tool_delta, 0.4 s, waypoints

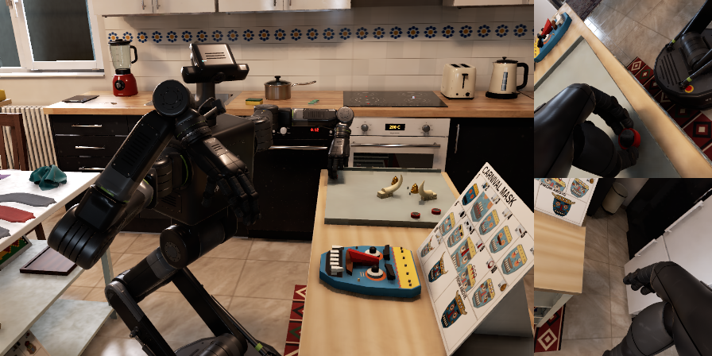R -79 360 828, 0 100 0, 82 0 -57, 96, tips 15 -12 123, 21 106 124, 4 106 125, -13 107 122, -28 104 102. L 241 618 1720, -1 100 0, 31 0 95, 22, tips 15 -28 124, 24 -65 126, 6 -65 125, -10 -40 62, -21 -40 56. Base. Camera 651, -1 34 94, 100 3 0

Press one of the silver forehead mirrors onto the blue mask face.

R500500500 L500500482500500500485t501492498i500505498m500503499r500500497l500500497 B500500500
